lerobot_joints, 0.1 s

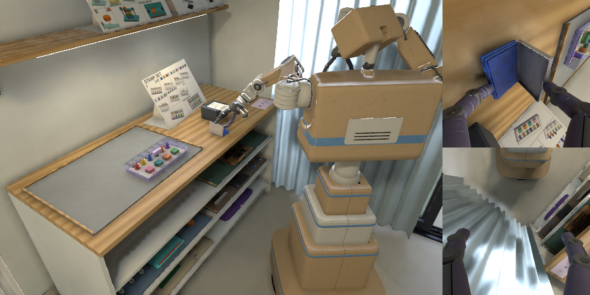R joints 139 -15 -121 57 -85 60 61, 406 -51 1081, 0 0 -100, 0 100 0, 126, tips 0 -74 146, 0 74 147. L joints 98 -20 129 83 12 37 140, 408 524 829, -21 69 -69, -58 48 65, 71, tips 0 46 146, 0 -41 146. Torso joints 433. Base. Camera -1038 550 1600, 84 -1 -54, -3 -100 -2
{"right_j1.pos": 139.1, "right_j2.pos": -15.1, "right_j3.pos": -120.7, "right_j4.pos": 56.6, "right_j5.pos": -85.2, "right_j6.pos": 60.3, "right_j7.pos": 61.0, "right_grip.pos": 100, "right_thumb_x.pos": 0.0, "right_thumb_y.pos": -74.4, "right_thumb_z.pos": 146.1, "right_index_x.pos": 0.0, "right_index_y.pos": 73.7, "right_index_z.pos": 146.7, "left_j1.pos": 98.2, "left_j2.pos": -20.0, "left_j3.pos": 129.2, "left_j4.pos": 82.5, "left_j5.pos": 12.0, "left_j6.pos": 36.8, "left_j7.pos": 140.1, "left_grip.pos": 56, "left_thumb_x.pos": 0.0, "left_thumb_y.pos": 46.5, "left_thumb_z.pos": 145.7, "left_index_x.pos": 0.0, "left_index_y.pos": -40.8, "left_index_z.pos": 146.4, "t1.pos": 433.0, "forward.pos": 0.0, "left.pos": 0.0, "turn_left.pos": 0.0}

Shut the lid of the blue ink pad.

{"right_j1.pos": 139.1, "right_j2.pos": -15.2, "right_j3.pos": -120.8, "right_j4.pos": 56.5, "right_j5.pos": -85.2, "right_j6.pos": 60.4, "right_j7.pos": 61.0, "right_grip.pos": 100, "right_thumb_x.pos": 0.0, "right_thumb_y.pos": -74.4, "right_thumb_z.pos": 146.1, "right_index_x.pos": 0.0, "right_index_y.pos": 73.6, "right_index_z.pos": 146.8, "left_j1.pos": 98.9, "left_j2.pos": -19.8, "left_j3.pos": 129.4, "left_j4.pos": 83.7, "left_j5.pos": 12.5, "left_j6.pos": 35.2, "left_j7.pos": 140.0, "left_grip.pos": 57, "left_thumb_x.pos": 0.0, "left_thumb_y.pos": 45.0, "left_thumb_z.pos": 145.7, "left_index_x.pos": 0.0, "left_index_y.pos": -44.3, "left_index_z.pos": 146.4, "t1.pos": 432.8, "forward.pos": 0.0, "left.pos": 0.0, "turn_left.pos": 0.0}
